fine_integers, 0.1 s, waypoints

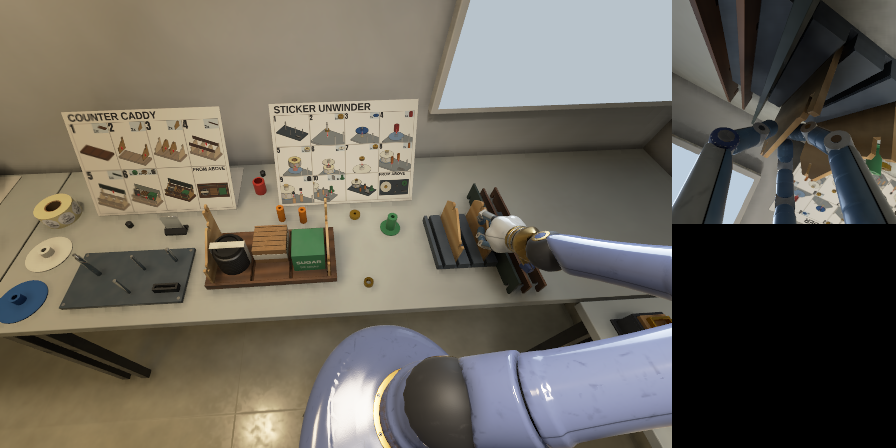R 475 -273 93, 73 -5 -68, 2 100 -5, 12, tips 0 -16 147, 9 8 146, -11 8 145. Base. Camera 14 146 743, 60 -3 -80, -5 -100 0
47479,-27324,9250,22,23212,-712,1217,0,-1636,14661,929,837,14559,-1070,805,14465,0,0,0

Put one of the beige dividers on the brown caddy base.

47584,-27172,11359,6,25301,-597,2866,0,-2340,14589,2018,1234,14596,-1870,1105,14665,13,-3,9
